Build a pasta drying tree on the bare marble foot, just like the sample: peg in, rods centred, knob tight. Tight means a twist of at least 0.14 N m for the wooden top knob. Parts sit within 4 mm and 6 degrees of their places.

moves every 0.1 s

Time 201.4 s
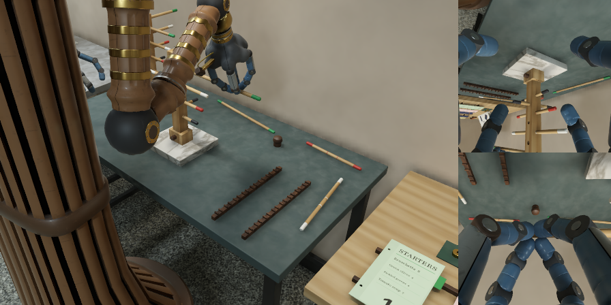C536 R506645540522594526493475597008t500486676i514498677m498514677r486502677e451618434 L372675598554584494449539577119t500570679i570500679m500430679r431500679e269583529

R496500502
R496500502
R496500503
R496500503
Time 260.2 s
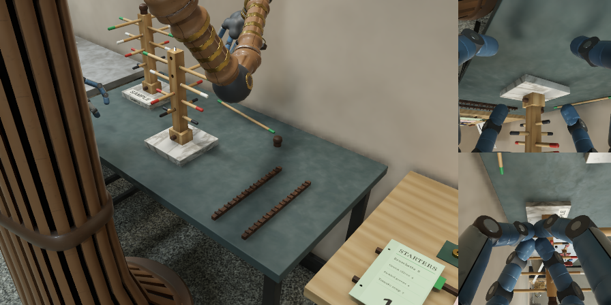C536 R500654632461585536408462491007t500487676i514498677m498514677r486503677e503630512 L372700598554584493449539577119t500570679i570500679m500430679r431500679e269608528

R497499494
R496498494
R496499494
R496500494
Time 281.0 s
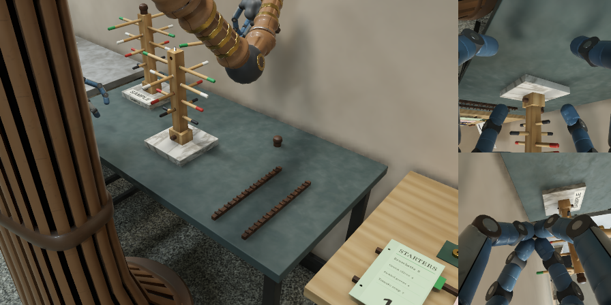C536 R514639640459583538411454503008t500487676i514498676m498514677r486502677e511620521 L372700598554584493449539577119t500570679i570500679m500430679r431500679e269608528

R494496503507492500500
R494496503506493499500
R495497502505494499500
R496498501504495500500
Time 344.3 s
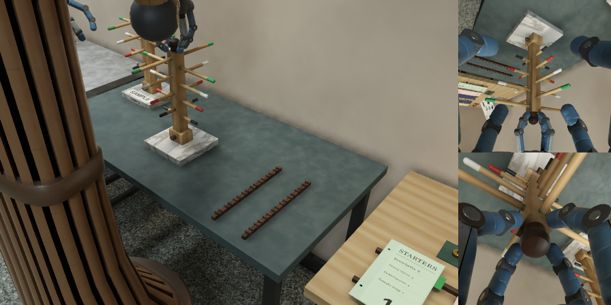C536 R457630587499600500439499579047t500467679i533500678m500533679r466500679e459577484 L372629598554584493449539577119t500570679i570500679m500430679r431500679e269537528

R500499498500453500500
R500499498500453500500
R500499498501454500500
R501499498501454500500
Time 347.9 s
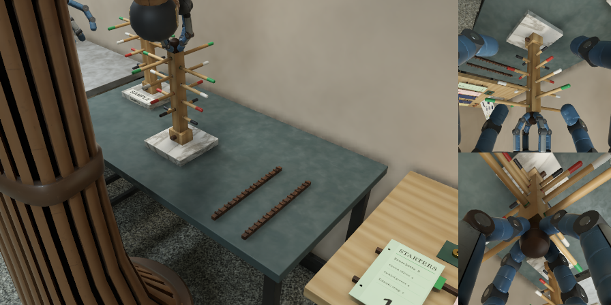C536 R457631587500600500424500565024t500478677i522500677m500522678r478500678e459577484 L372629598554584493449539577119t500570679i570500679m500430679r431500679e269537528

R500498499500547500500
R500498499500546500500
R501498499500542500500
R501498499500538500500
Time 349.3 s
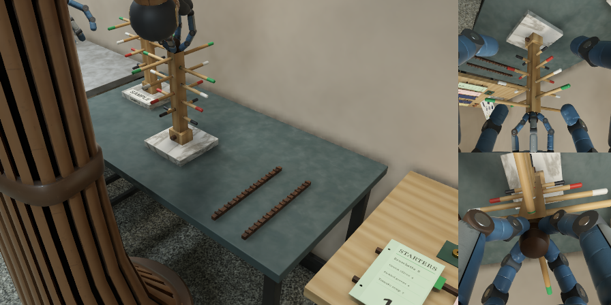C536 R457631587500600500515501599024t500478678i521499677m501522677r478501678e459577484 L372629598554584493449539577119t500570679i570500679m500430679r431500679e269537528

R501499498500502500500i488505494m494486493r514493493
R500499498500503500500
R500499498500504500500
R501499498501504500500
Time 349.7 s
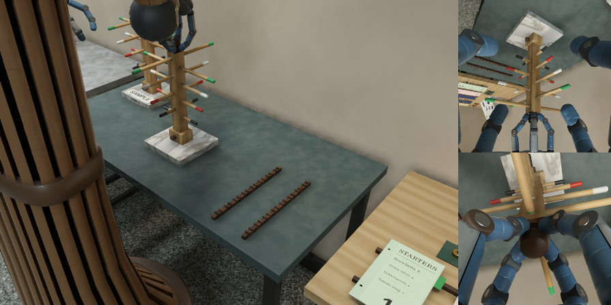C536 R457631587500600499518501598024t500478678i521499677m501522678r477501678e459577484 L372629598554584493449539577119t500570679i570500679m500430679r431500679e269537528

R501499499501504500500t500511494i488506493r514492492
R501499499500504500500
R501499499500504500500
hold
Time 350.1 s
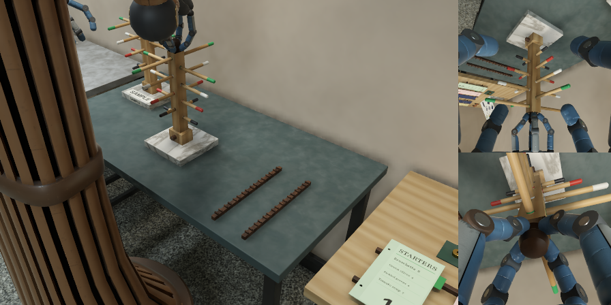C536 R457631587500600500523500597024t500478678i521499677m500521678r477500678e459577484 L372629598554584494449539577119t500570679i570500679m500430679r431500679e269537528

R501499499500502500500
R500499498500500500500
Ri489506494m493486492r515491492
hold
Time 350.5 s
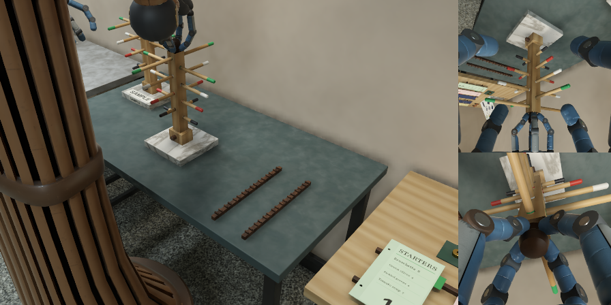C536 R457631587500600500522500598024t500478678i521499677m500522678r477499678e459577484 L372629598554584493449539577119t500570679i570500679m500430679r431500679e269537528

hold
R501499499r514497492
R501499499t500509495i491504495m496487493r511502494
Rt500504498i496501498m498494497r505501498
Rt500499500i501500500m500501500r499500500
Ri501500500
Rt500498500i502500500m499501500r498500500
Rt500498500i502500500m499502500r498500500
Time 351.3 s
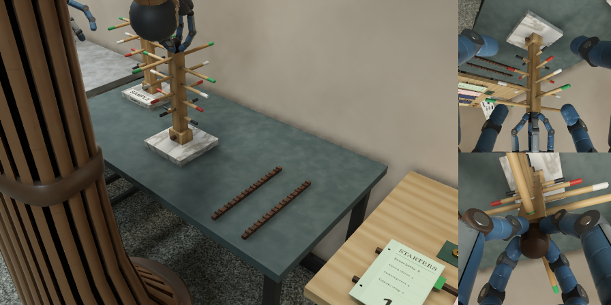C536 R457631587500600500522500597028t500477678i523500677m500524678r477493678e459577484 L372629598554584493449539577119t500570679i570500679m500430679r431500679e269537528

Rt500495500i505500500m499505500r495500500
Rt500489501i511500501m500512500r489503501
Rt500486501i515500501m500514501r486505501
Rr488506501
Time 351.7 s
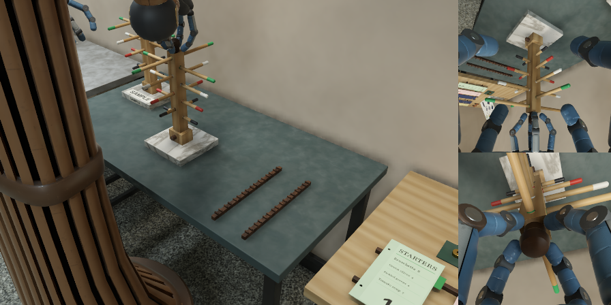C536 R457631587500600500523500597047t500466678i532500678m500533678r468495678e459577484 L372629598554584493449539577119t500570679i570500679m500430679r431500679e269537528

hold
hold
Rt500499500r499501500
hold
R501497498
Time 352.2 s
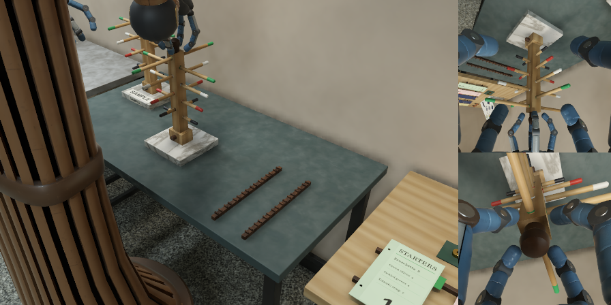C536 R457631587500600500523500597059t500460679i540500678m500539679r461499679e459577484 L372629598554584493449539577119t500570679i570500679m500430679r431500679e269537528

R501494499
R500492499
R500489499
R500486499
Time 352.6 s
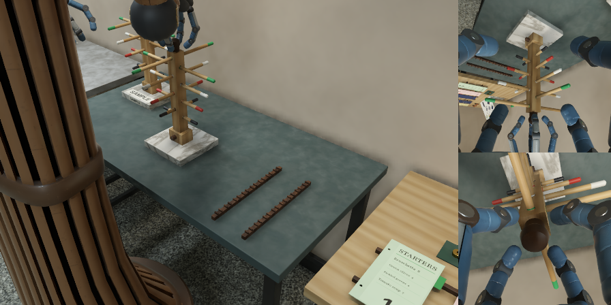C536 R457627587500600500523500597059t500460679i540500678m500539679r461500679e459577485 L372629598554584493449539577119t500570679i570500679m500430679r431500679e269537528

R501485499
R502485499
R504485496501500499500
R507486490502500499500
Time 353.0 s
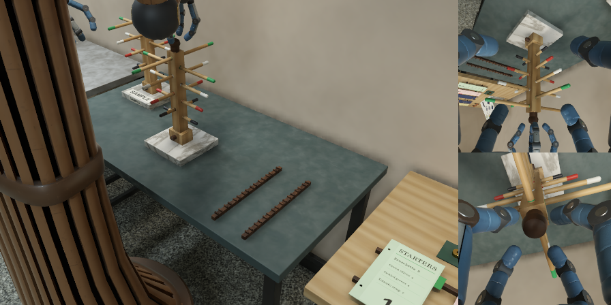C536 R458621587501600500523499597060t500460679i540500678m500539679r461500679e460576485 L372629598554584493449539577119t500570679i570500679m500430679r431500679e269537528

R511488483503500497500
R516490476504500495500
R521492469506500494500
R526495464507500493500
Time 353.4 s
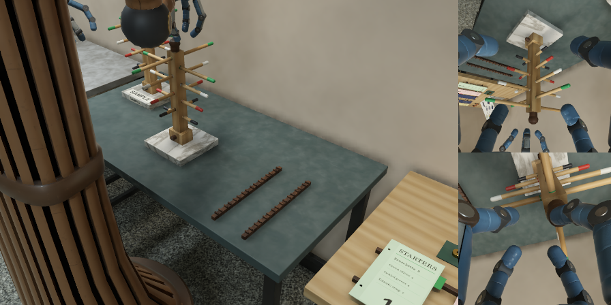C536 R464616578506600507522492597060t500460679i540500678m500540679r461500679e455578473 L372629598554584493449539577119t500570679i570500679m500430679r431500679e269537528

R528498462507500493500
R528501462507500493500
R529502461507501493500
R528502460506501493500
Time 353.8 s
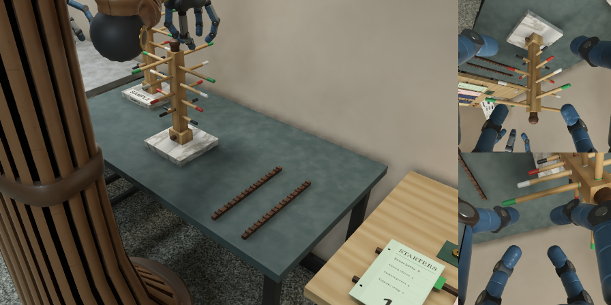C536 R477616562516597518521479595060t500460679i540500678m500540679r461500679e444576451 L372629598554584493449539577119t500570679i570500679m500430679r431500679e269537529

R527502460506500494500
R528502462505500494500
R529503463504500495500
R530503463503501496500
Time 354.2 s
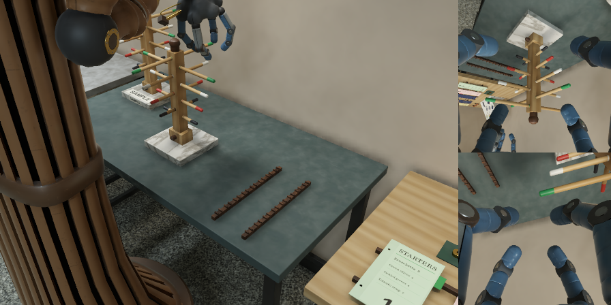C536 R489617546523594525519471594060t500460679i540500678m500540679r461500679e436570433 L372629598554584493449539577119t500570679i570500679m500430679r431500679e269537529

R530503463502501497500
R530503462502500498500
R529504461
R528503461
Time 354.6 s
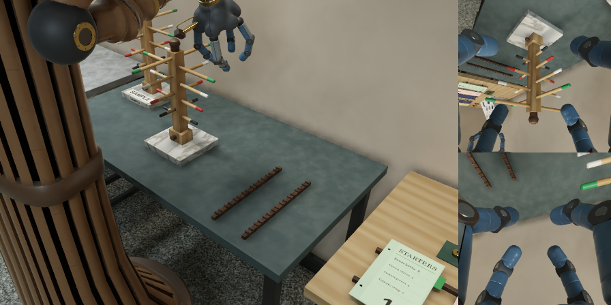C536 R502618529525593528518467593060t500460679i540500678m500540679r461500679e430564422 L372629598554584493449539577119t500570679i570500679m500430679r431500679e269537529

R528504462
R528505463
R524505468
R519504474
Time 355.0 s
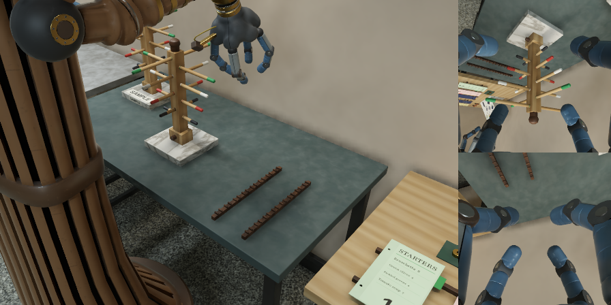C536 R513620514525593528518467593060t500460679i540500678m500540679r461500679e428560416 L372629598554584494449539577119t500570679i570500679m500430679r431500679e269537529

R512503481
R507502488
R504500494
R502500498
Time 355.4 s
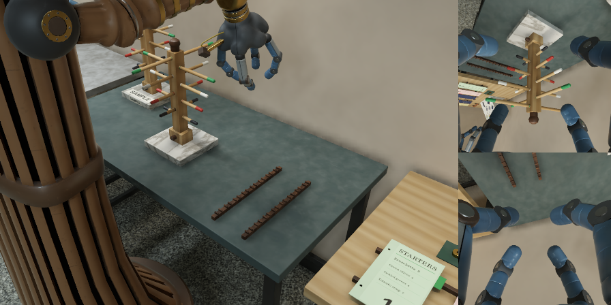C536 R516621508525593528518467593060t500460679i540500678m500540679r461500679e427559414 L372629598554584494449539577119t500570679i570500679m500430679r431500679e269537529

hold
hold
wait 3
R501501500
hold
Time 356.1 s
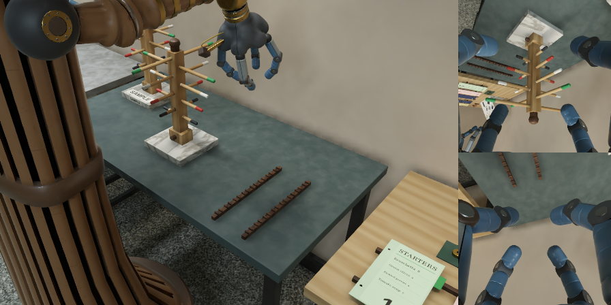C536 R516621508526593527518467593060t500460679i540500678m500540679r461500679e427559414 L372629598554584494449539577119t500570679i570500679m500430679r431500679e269537529

hold
hold
hold
hold
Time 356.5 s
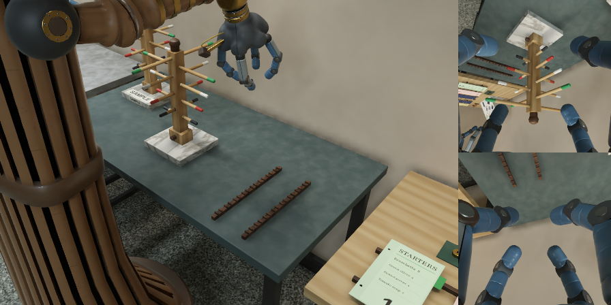C536 R516621508526593527518467593060t500460679i540500678m500540679r461500679e427559414 L372629598554584494449539577119t500570679i570500679m500430679r431500679e269537529

hold
hold
hold
hold
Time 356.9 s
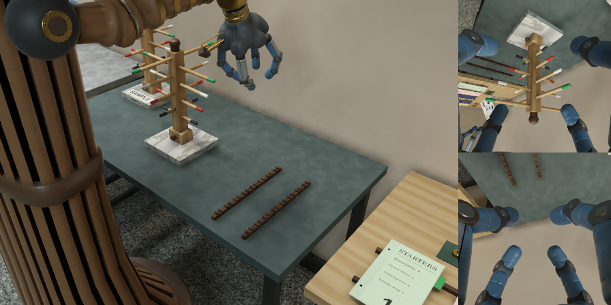C536 R516621508526593527518467593060t500460679i540500678m500540679r461500679e427559414 L372629598554584494449539577119t500570679i570500679m500430679r431500679e269537529

done
